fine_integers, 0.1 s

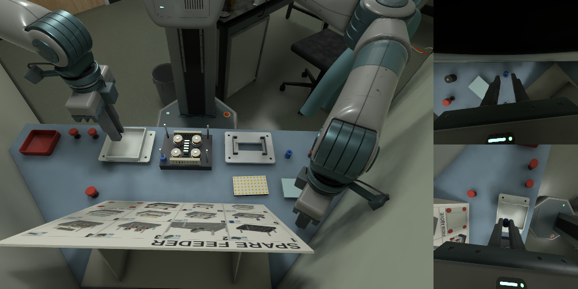R 575 -140 110, 0 0 -100, -100 0 0, 17. L 769 342 60, 9 12 -99, 79 -61 0, 32. Base. Camera 921 121 578, -56 1 -83, -1 100 2
57482,-14031,10997,-22200,22201,-72,1684,76940,34156,5988,-27496,-13564,-2140,3187,0,0,0

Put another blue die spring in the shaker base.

54857,-7377,13211,-22201,22184,15,0,76926,34161,5968,-27499,-13566,-2141,3187,0,1,2
